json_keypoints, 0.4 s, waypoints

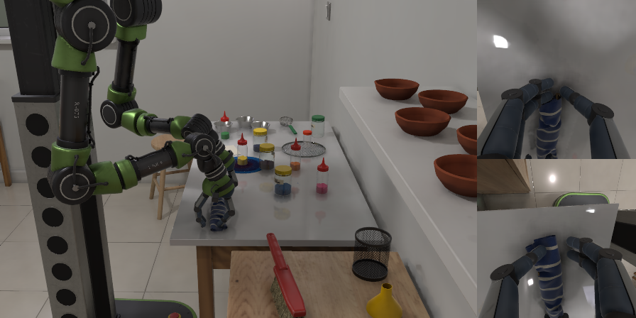R 332 -79 23, -19 -2 -98, -98 -8 19, 31, tips 0 -24 145, 12 23 147, -12 23 147. L 341 115 18, 0 1 -100, 100 8 0, 9, tips 0 14 145, 12 -13 147, -12 -12 147. Base. Camera 507 -1347 728, -7 93 -37, 100 7 -1
{"right": {"points": [354.9, -76.7, 140.7, 357.0, -76.6, 18.0, 307.3, -80.9, 27.7], "thumb": [0.0, -24.5, 145.5], "index": [11.5, 23.5, 146.6], "middle": [-11.5, 23.4, 146.9]}, "left": {"points": [340.5, 113.9, 138.1, 355.1, 115.8, 18.1, 325.9, 113.5, 18.1], "thumb": [0.0, 13.9, 145.4], "index": [11.5, -12.5, 146.8], "middle": [-11.5, -12.4, 146.6]}, "base": [0.0, 0.0, 0.000]}

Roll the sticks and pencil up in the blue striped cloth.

{"right": {"points": [355.4, -77.1, 138.6, 358.8, -76.8, 15.6, 305.3, -81.4, 26.2], "thumb": [0.0, -28.4, 146.5], "index": [11.5, 23.2, 146.5], "middle": [-11.5, 23.5, 146.8]}, "left": {"points": [342.6, 102.0, 138.7, 357.3, 103.8, 18.7, 327.7, 101.5, 18.8], "thumb": [0.0, 14.2, 145.5], "index": [11.5, -12.4, 146.9], "middle": [-11.5, -12.7, 146.1]}, "base": [0.0, -0.1, 0.000]}
